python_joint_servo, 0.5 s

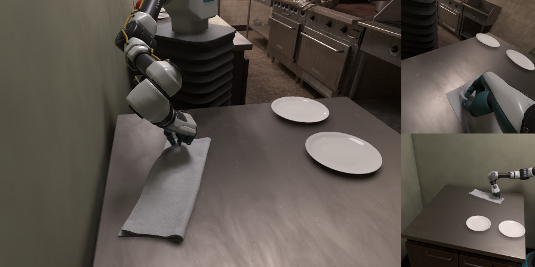R joints 22 56 57 86 -106 -79, 322 -544 30, -30 10 -95, 44 90 -4, 0, tips 15 37 123, 16 57 124, 7 44 65, -10 42 58, -22 42 52. Torso joints 431. Camera 766 -1051 487, -48 69 -54, 82 58 0
arm.servo_j([0.388, 0.978, 0.994, 1.502, -1.857, -1.374])
arm.gripper.move(0.000)
arm.move_thumb(0.015, 0.037, 0.123)
arm.move_index(0.016, 0.057, 0.124)
arm.move_middle(0.007, 0.044, 0.065)
arm.move_ring(-0.010, 0.042, 0.058)
arm.move_little(-0.022, 0.042, 0.052)
torso.move(0.431)

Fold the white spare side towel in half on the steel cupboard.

arm.servo_j([0.389, 1.041, 1.150, 1.613, -1.852, -1.175])
arm.gripper.move(0.031)
arm.move_thumb(0.015, 0.015, 0.125)
arm.move_index(0.015, 0.078, 0.126)
arm.move_middle(0.006, 0.044, 0.074)
arm.move_ring(-0.010, 0.041, 0.065)
arm.move_little(-0.021, 0.040, 0.057)
